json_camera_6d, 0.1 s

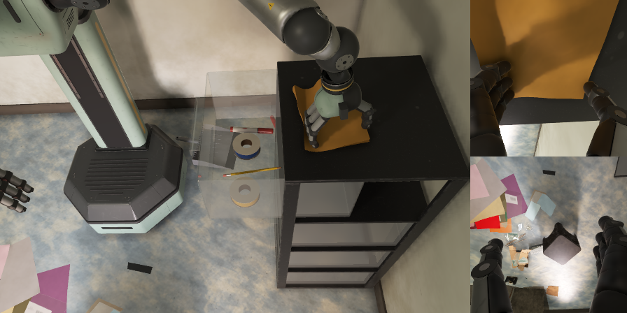R -513 86 747, 7 57 82, 100 -2 -7, 126, tips 0 -75 145, 23 74 147, 0 74 147, -23 74 147. L 236 -62 815, 25 53 81, 96 -21 -16, 99, tips 0 59 145, 23 -58 147, 0 -58 146, -23 -58 147. Camera 1560, -8 -57 -82
{"right": {"position": [-0.513, 0.086, 0.747], "rotation": [0.021, -0.824, 0.566, 0.997, -0.025, -0.073], "gripper": 0.126, "thumb": [0.000, -0.075, 0.145], "index": [0.023, 0.074, 0.147], "middle": [0.000, 0.074, 0.147], "ring": [-0.023, 0.074, 0.147]}, "left": {"position": [0.236, -0.062, 0.815], "rotation": [-0.081, -0.819, 0.568, 0.964, -0.209, -0.164], "gripper": 0.099, "thumb": [0.000, 0.059, 0.145], "index": [0.023, -0.058, 0.147], "middle": [0.000, -0.058, 0.146], "ring": [-0.023, -0.058, 0.147]}}

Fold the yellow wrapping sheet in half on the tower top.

{"right": {"position": [-0.512, 0.086, 0.747], "rotation": [0.021, -0.824, 0.567, 0.997, -0.025, -0.073], "gripper": 0.126, "thumb": [0.000, -0.075, 0.145], "index": [0.023, 0.074, 0.147], "middle": [0.000, 0.074, 0.147], "ring": [-0.023, 0.074, 0.147]}, "left": {"position": [0.237, -0.063, 0.813], "rotation": [-0.081, -0.820, 0.566, 0.962, -0.213, -0.171], "gripper": 0.099, "thumb": [0.000, 0.059, 0.145], "index": [0.023, -0.058, 0.146], "middle": [0.000, -0.057, 0.147], "ring": [-0.023, -0.059, 0.146]}}
